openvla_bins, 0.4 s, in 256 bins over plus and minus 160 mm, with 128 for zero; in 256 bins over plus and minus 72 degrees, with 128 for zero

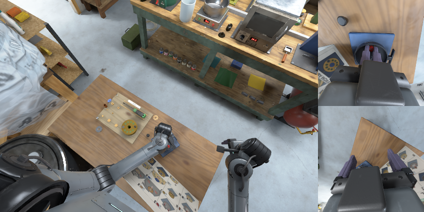R 330 233 675, 0 38 93, 5 93 -38, 94. L 25 203 903, 0 38 93, 91 -39 16, 12. Base. Camera 965, 0 -38 -93

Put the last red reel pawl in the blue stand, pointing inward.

128 128 128 128 128 128 255 128 128 128 128 128 129 74 128 128 128
